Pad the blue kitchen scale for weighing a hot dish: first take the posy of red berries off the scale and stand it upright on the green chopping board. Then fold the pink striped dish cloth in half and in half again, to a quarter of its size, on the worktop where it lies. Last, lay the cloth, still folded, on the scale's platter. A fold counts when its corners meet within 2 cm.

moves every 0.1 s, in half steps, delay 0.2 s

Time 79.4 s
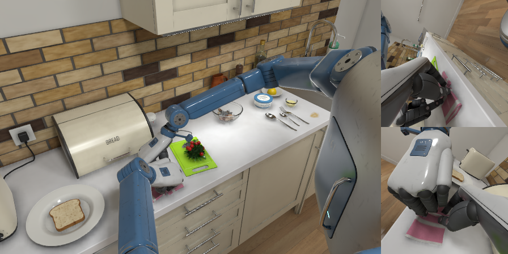C535 R463709452507599488412500452000t523554677i524575678m509564589r485561579l469559572e583618514 L471709440478589540412500452000t521440677i522419680m509436589r485439580l469440572e484638300

R500444493 L499446494499500502500t503468486i506538484m500499498r500499498l500500499
R494448491499500502500 L496450492498500503500t502475491i505530489m500499497e482468505
R485452487496500509500e493490503 L485452487493500510500t501479493i503526491m500500499
R473454483489500519500 L471454482489500519500
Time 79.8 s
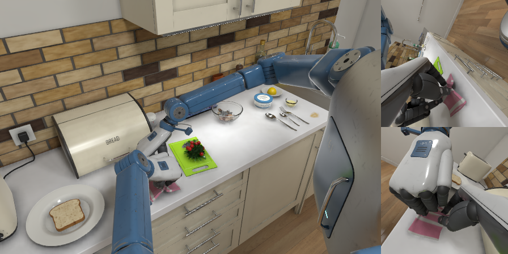C535 R463700452507599488412500452000t523554677i524575678m509564589r485561579l469559572e584615516 L469700439477589539413499452000t522440678i524419680m509435588r486439579l468440571e482634299

R463452479485500528500 L460452477486500527500t501476491i503528490m500501501l501500501
R457454475483500532500 L456454472483500532500m500500501
R458458473484500530500 L458456473484500530500t502474490i505530489r500500501
R467468477488500524500 L467466477487500522500t503470488i506534487m500500501
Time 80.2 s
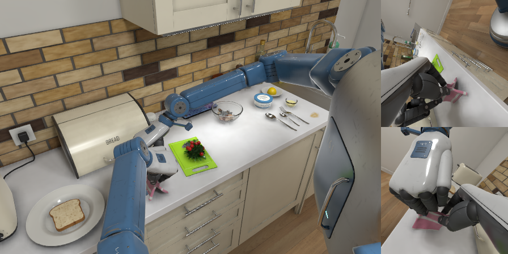C535 R456691448493598481413484453000t523554677i524575679m509564589r485561579l469559572e586613516 L462691435464588532414483452000t521440678i522419680m509436588r486438578l468440571e476624298

R477480484491500516500 L477478484490500515500t503471488
R490490490494500508500 L491488491t502475490i505530489r500500499
L498494496t501478492i504526491
hold
